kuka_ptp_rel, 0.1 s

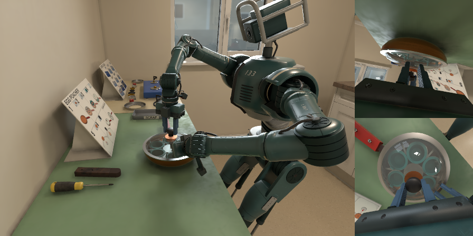R joints 117 -1 -120 83 -57 67 17, 438 52 120, -1 -1 -100, -80 60 0, 37. L joints 91 69 -113 116 -40 29 -73, 412 143 82, 17 -83 -53, 98 21 0, 22. Torso joints 379. Base. Camera 522 859 514, -13 -91 -38, -99 14 0

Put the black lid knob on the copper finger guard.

R: PTP_REL {A1 1.28, A2 -0.70, A3 -1.74, A4 0.05, A5 2.25, A6 -1.30, A7 11.19}
R: GRIP(0.0)
L: PTP_REL {A1 -0.18, A2 -0.03, A3 0.04, A4 -0.12, A5 0.11, A6 0.00, A7 -0.23}
L: GRIP(21.9)
